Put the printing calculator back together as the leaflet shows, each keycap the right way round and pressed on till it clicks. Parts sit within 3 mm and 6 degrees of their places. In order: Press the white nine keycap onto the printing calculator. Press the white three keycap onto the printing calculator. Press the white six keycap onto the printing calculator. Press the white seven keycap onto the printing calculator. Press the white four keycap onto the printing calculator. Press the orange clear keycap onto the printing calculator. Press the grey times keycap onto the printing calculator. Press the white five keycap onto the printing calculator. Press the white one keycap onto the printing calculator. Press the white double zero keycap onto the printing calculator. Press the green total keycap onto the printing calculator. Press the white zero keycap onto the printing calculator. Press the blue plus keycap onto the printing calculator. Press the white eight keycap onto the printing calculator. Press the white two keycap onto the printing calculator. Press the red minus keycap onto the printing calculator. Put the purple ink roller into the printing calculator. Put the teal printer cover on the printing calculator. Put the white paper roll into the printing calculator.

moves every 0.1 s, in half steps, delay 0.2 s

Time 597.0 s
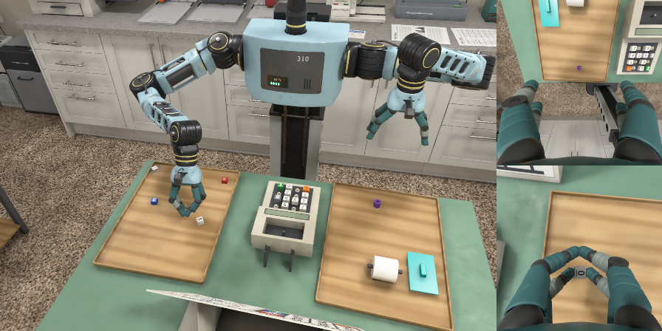C541 R457707438498589455400499503000t519494630i519506630m481517631r481486631e416663526 L593657451500600501402500522111t519566631i519434631m481434631r481566631e650635491

R609496544501450498500
R607494543500450500500
R608494541500448500500
R606494540500448500500
R605494542501450498500
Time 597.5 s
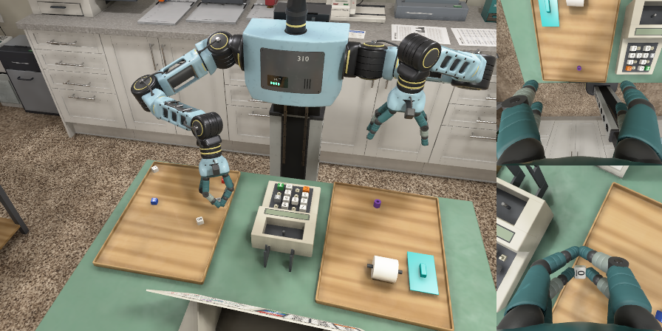C541 R480707446513589457405499468000t519494630i519506630m481517631r481486631e418665522 L593657451500600501402500522111t519566631i519434631m481434631r481566631e650635491

R604494544501450498500e525508462
R604494544501450498500e529506459
R604492544501450498500
R604492544501450498500
R605494547501450498500
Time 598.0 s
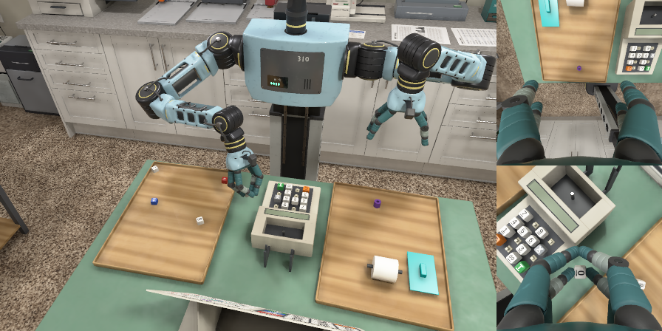C541 R502706454527590465423499437000t519494630i519506630m481517631r481486631e424667514 L593657451500600501402500522111t519566631i519434631m481434631r481566631e650635491

R604496548500450500500
R601496546498450499500
R593496544499450497500
R581502539501450498500
R568510534501452498500
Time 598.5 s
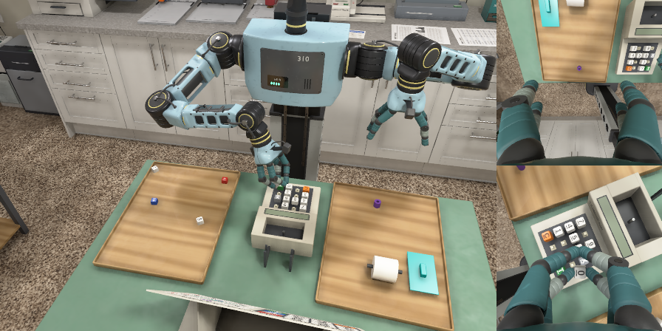C541 R523705463538590477449499414000t519494630i519506630m481517631r481486631e434670505 L593657451500600501402500522111t519566631i519434631m481434631r481566631e650635491

R555518528500458500500
R540526522500468500500
R524528514498480499500e516506493
R511524509
R504518505
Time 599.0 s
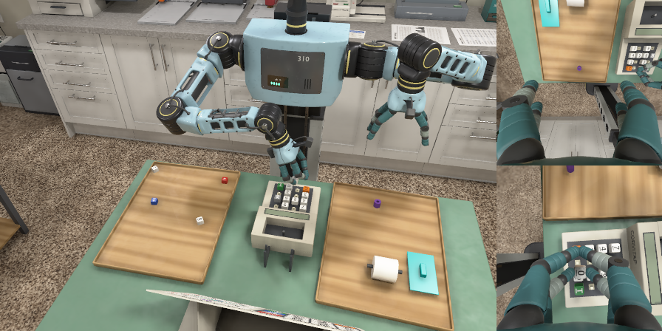C541 R536708469543590489477499403000t519494630i519506630m481517631r481486631e442671500 L594657451500600501402500522111t519566631i519434631m481434631r481566631e650635491

R501510503501498498500
hold
hold
hold
R499506502
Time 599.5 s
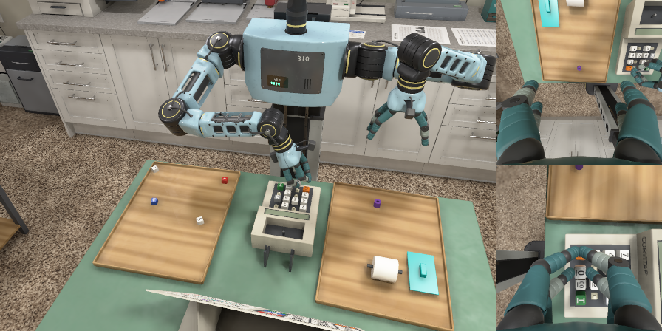C541 R537711469544589491480500402000t519494630i519506630m481517631r481486631e442672500 L593657451500600501402500522111t519566631i519434631m481434631r481566631e650635491

R499510502
R499514502
R499512502
R498510503
hold
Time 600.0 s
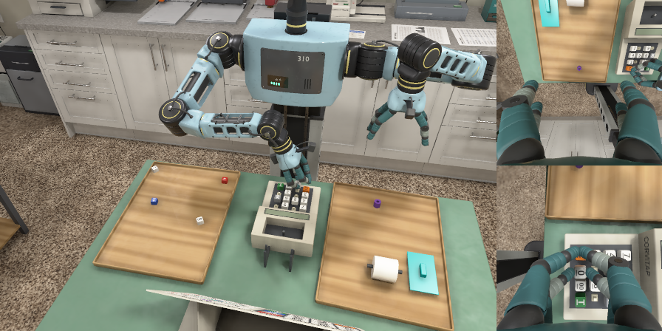C541 R538713469544589491480500402000t519494630i519506630m481517631r481486631e442673501 L593657451500600501402500522111t519566631i519434631m481434631r481566631e650635491

hold
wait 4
R499500502
R499502502
hold
R499502502
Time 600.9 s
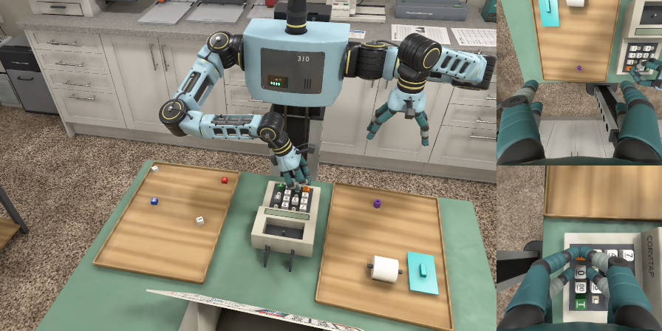C541 R537714469544589491480500402000t519494630i519506630m481517631r481486631e442673501 L593657451500600501402500522111t519566631i519434631m481434631r481566631e650635491

R499502502
hold
hold
R499500502
hold
hold
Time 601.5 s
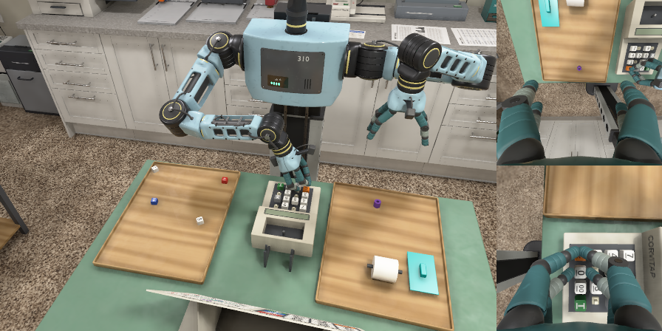C541 R538715469544589491480500402000t519494630i519506630m481517631r481486631e442673501 L593657451500600501402500522111t519566631i519434631m481434631r481566631e650635491

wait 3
R497500501
R498502499
hold
R499504502
R498506503
R498506503
hold
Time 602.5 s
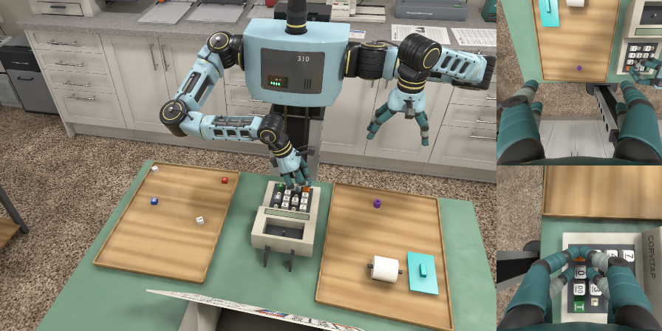C541 R538716469544589491480500402000t519494630i519506630m481517631r481486631e442674501 L593657451500600501402500522111t519566631i519434631m481434631r481566631e650635491

hold
hold
R499500502
hold
R499502502
hold
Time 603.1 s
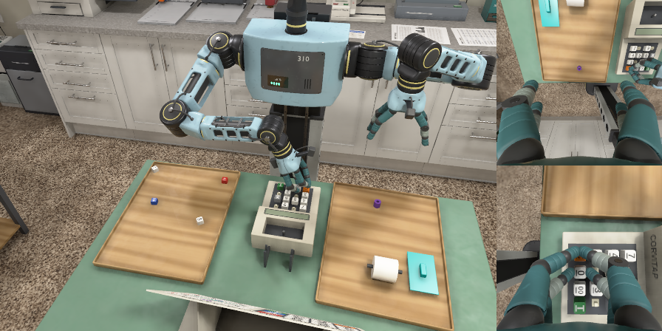C541 R537716469544589491480500402000t519494630i519506630m481516631r481486631e442674501 L593657451500600501402500522111t519566631i519434631m481434631r481566631e650635491

hold
hold
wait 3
R499502502
R501504503
R500506504
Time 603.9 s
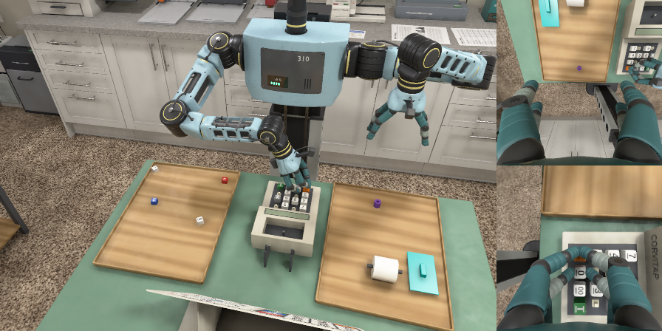C541 R538717469544589491480500402000t519494630i519506630m481516631r481486631e442674501 L593657451500600501402500522111t519566631i519434631m481434631r481566631e650635491

R500506504
R498506503
hold
R499504502
hold
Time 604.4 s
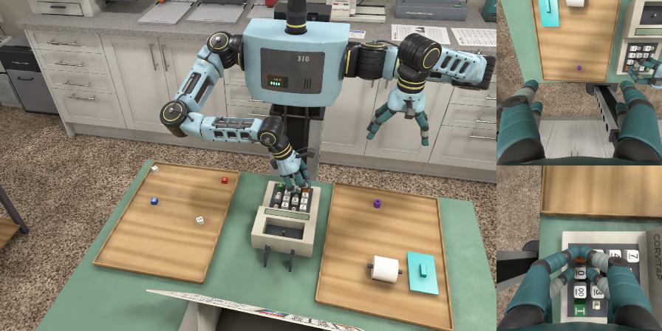C541 R538718469544589491480500402000t519494630i519506630m481516631r481486631e442675502 L593657451500600501402500522111t519566631i519434631m481434631r481566631e650635491

R499502502
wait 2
R499500502t500505498i500491496m500489496r500511496
R501496503t500504499i500494497m500491497r500508497
R501492503t500503499i500495498m500493498r500507498
R501490503t500502499i500496498m500494498r500506498
R499488502i500497498m500495498r500505498
R499488502t500501500i500498499m500495499r500504499
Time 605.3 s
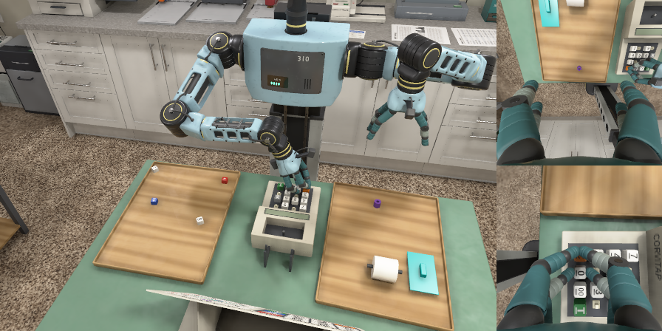C541 R538717469544589491480500402000t519494630i519506630m481517631r481485631e442674501 L593657451500600501402500522111t519566631i519434631m481434631r481566631e650635491

R499488502m500496499
R499490502
Ri500498499m500497499r500503499
Rt500501499
Rt500502499m500497499r500503499
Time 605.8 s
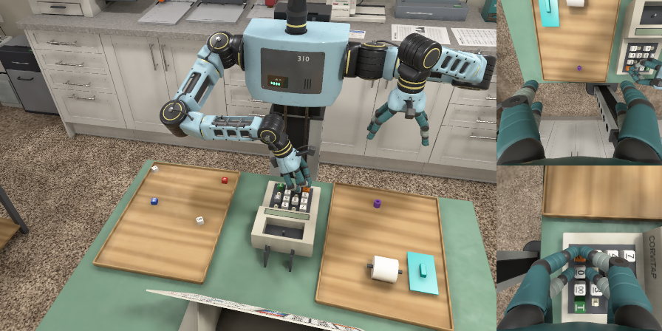C541 R538715469544589491480500402000t519493631i519507630m481516631r481487631e442674501 L594657451500600501402500522111t519566631i519434631m481434631r481566631e650635491

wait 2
R498494503t500501500i500498500m500498500r500502500
R498488503t500496500i500503500m500500501r500499500
R496476502500498500500t500488501i500511501m500506501r500493501
R492466502500494500500t500486501i500513501m500507501r500491501
R476460502500484500500t500490500i500511500
R454464503500474500500i500506500m500503500r500496500
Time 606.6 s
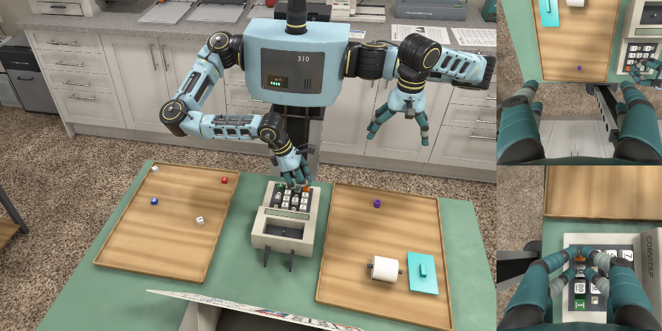C541 R537713469544589491481500402011t519486631i519513631m481517631r481485631e442673501 L593657451500600501402500522111t519566631i519434631m481434631r481566631e650635491

R429474502499464502500
R409486504499460502500
R393494503500456500500
R380500505502456501500
R375500502502454501500
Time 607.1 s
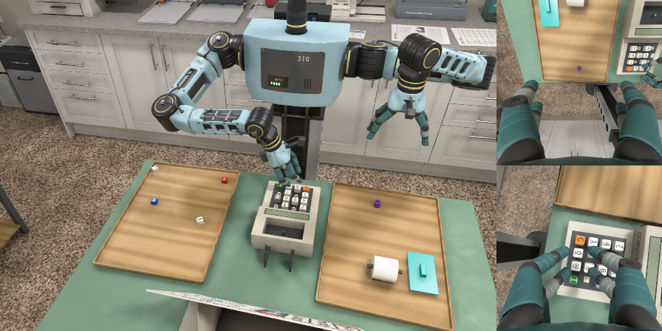C541 R526707469544590500501499400026t519479631i519521631m481521631r481479631e433668506 L593657451500600501402500522111t519566631i519434631m481434631r481566631e650635491

R373502501501454503500
R373502501499454502500e453474544
R373502501502456501500
R372500500502456501500
R372500500502456501500
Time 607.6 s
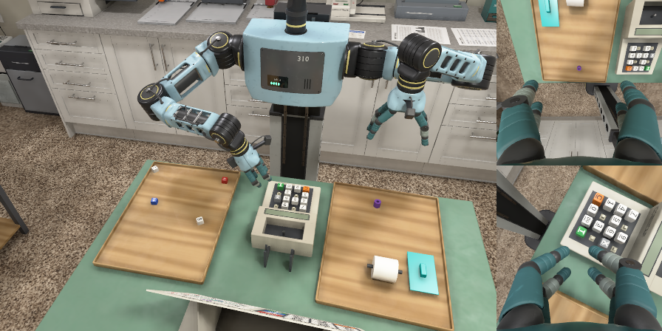C541 R500708469542590513532499405026t519479631i519521631m481521631r481479631e422664516 L593657451500600501402500522111t519566631i519434631m481434631r481566631e650635491

R372500500499454502500
R372502500499454502500
R372502500501454503500
R373502498501454503500
R372504500501456503500
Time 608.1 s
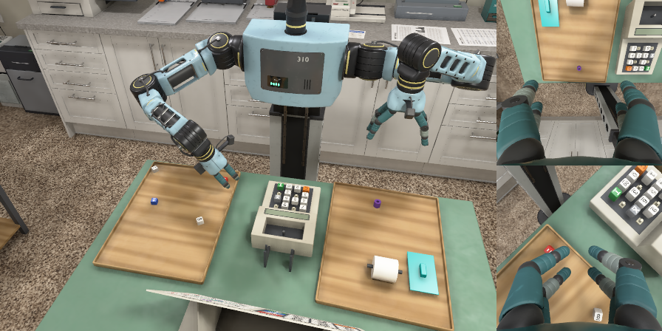C541 R474708469535590525560499420026t519479631i519521631m481521631r481479631e417661522 L593657451500600501402500522111t519566631i519434631m481434631r481566631e650635491

R369506501501456503500e492482509
R368506502501456503500
R368504502499454502500
R373506501498454503500
R382510502498454503500
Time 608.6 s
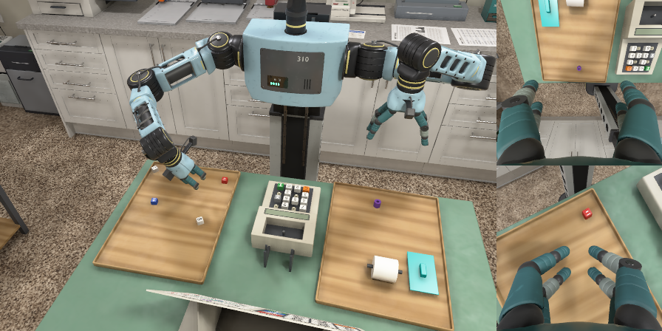C541 R448709469526590535582499442026t519479631i519521631m481521631r481479631e415657524 L593657451500600501402500522111t519566631i519434631m481434631r481566631e650635491

R397518501500454504500
R412524499501456503500
R434530498501458503500
R450530498498464503500
R467526501498474503500
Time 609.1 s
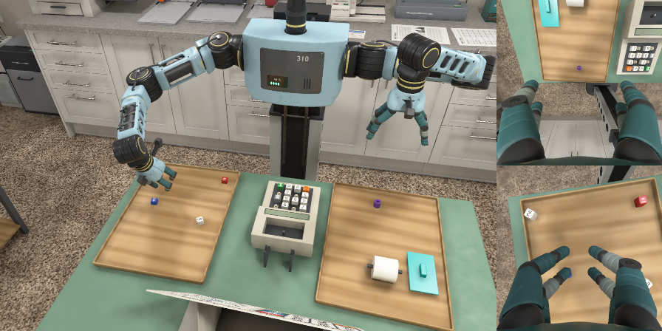C541 R426712468514591540595499470026t519479631i519521631m481521631r481479631e416657523 L593657451500600501402500522111t519566631i519434631m481434631r481566631e650635491

R478518501498484503500
R489512503
hold
R499502502
R502500501500500500500
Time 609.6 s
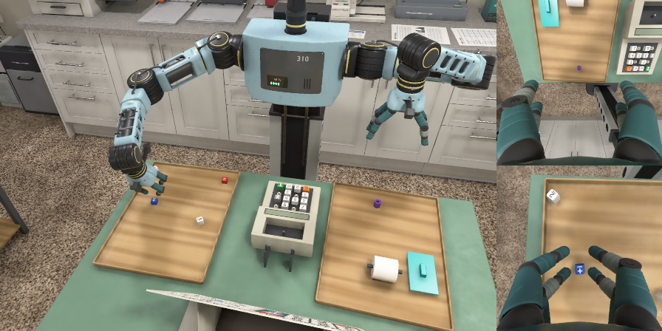C541 R420716468507591541599500485026t519479631i519521631m481521631r481479631e416658522 L593657451500600501402500522111t519566631i519434631m481434631r481566631e650635491

hold
hold
R501502503
R501506503
R501510503
R501510503
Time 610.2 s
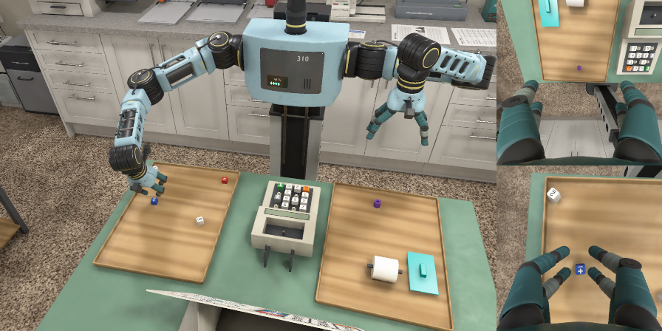C541 R420717468507591541599500485026t519479631i519521631m481521631r481479631e416658522 L593657451500600501402500522111t519566631i519434631m481434631r481566631e650635491

hold
R501504503
hold
hold
hold
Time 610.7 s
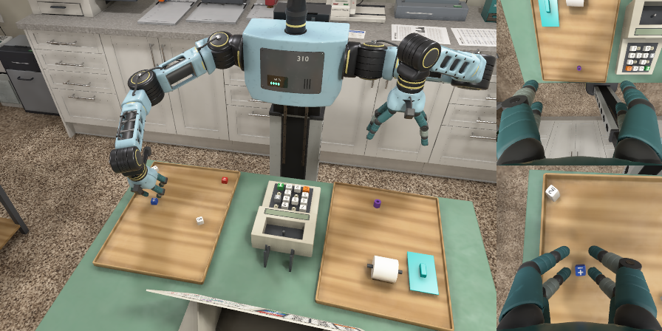C541 R420718468507591541599500485026t519479631i519521631m481521631r481479631e416658522 L593657451500600501402500522111t519566631i519434631m481434631r481566631e650635491

hold
R501498503
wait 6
R502502501500496500500
R503506499500494500500
R503512499500492500500
R503516499500492500500
R502518501500494500500
R501518503500494500500
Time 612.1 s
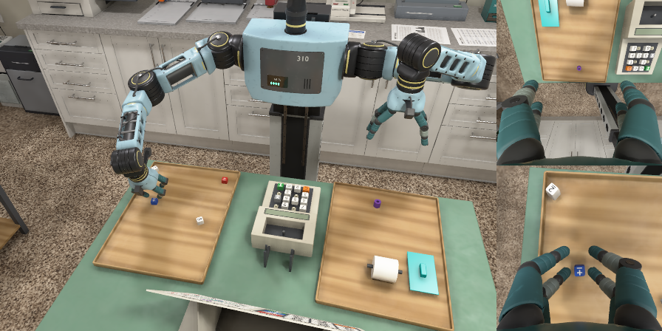C541 R421720468505591541599500488026t519479631i519521631m481521631r481479631e417659521 L593657451500600501402500522111t519566631i519434631m481434631r481566631e650635491

R501516503
R501512503
hold
hold
R502500501
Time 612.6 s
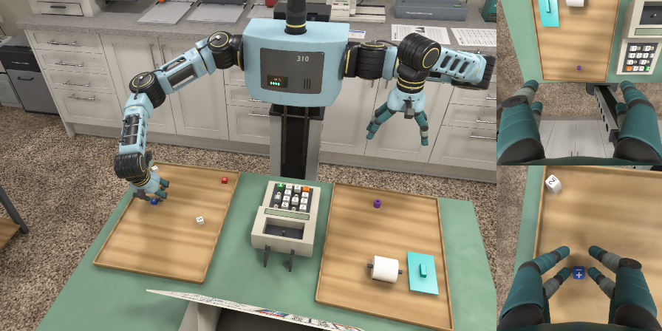C541 R421723468504591542600500491026t519479631i519521631m481521631r481479631e418660521 L593657451500600501402500522111t519566631i519434631m481434631r481566631e650635491

Rt500504500i500495500m500495500r500505500
hold
Rt500504500i500495500m500495500r500505500
Rt500504500i500495500m500495500r500505500
Rt500504500i500495500m500497500r500501500
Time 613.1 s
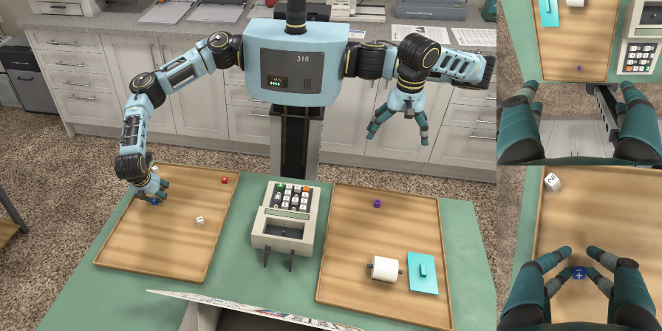C541 R421723468504591542600500491018t519483631i519517631m481517631r481483631e418660521 L593657451500600501402500522111t519566631i519434631m481434631r481566631e650635491

Rt500504500i500495500m500500499
Rt500504500i500495500m500500499
Rt500504500i500495500
Rt500504500i500495500
Rt500504500i500495500
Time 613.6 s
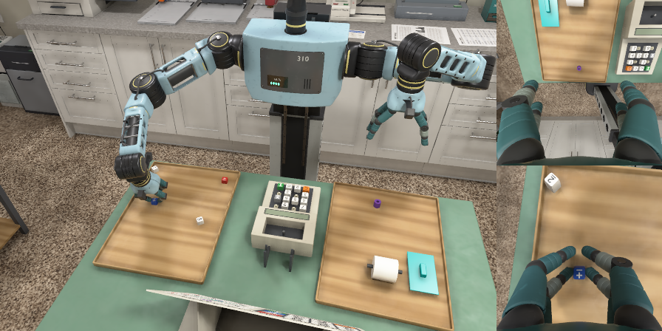C541 R421723468504591542600500491005t519489631i519510631m481517631r481483632e418660521 L593657451500600501402500522111t519566631i519434631m481434631r481566631e650635491

Rt500504500i500496500
Ri500499500r500502500
Rt500502499i500495498m500495499r500507498
Ri500495497m500495498
Rt500503498i500493497m500493498r500507498
Rt500503499
hold
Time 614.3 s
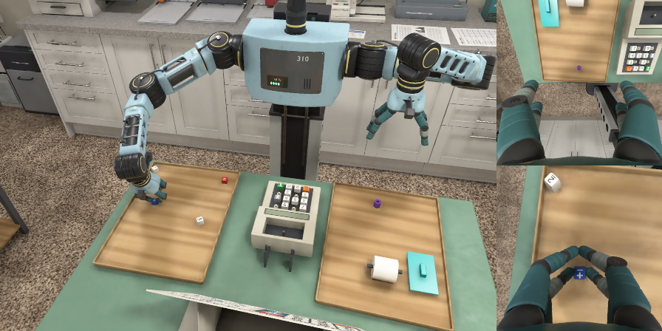C541 R421723468504591542600500491000t519493631i519505631m481516631r481485631e418660521 L593657451500600501402500522111t519566631i519434631m481434631r481566631e650635491

hold
R501494503
R501486503
R501474503
R502460501
R503444499500502500500e493476500
R512432500e494472499
R537432501500504500500e495468497
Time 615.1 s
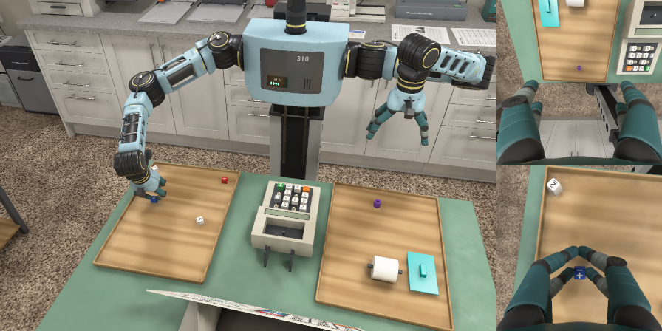C541 R421719468504591542600500491000t519493631i519505631m481516631r481485631e417658521 L593657451500600501402500522111t519566631i519434631m481434631r481566631e650635491

R566442502e497466493
R595462505500504500500e501472487
R611480506e507486481
R622490506501504498500e514498476
R625494505501504498500e520504467
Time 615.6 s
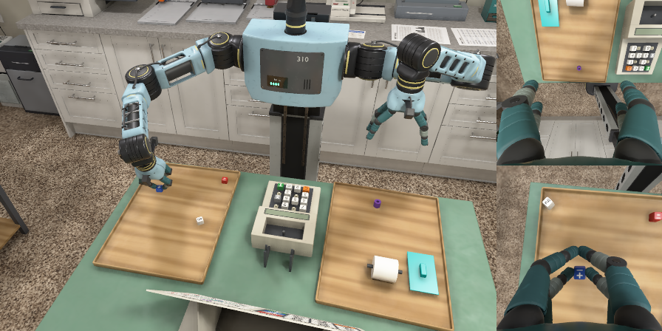C541 R432708468504591541599500489000t519493631i519505631m481516631r481485631e416652520 L593657452500600501402500522111t519566631i519434631m481434631r481566631e650635490

R627494506501504498500
R627494506501504498500
R627494506501504498500
R627498506
R627498506499504497500
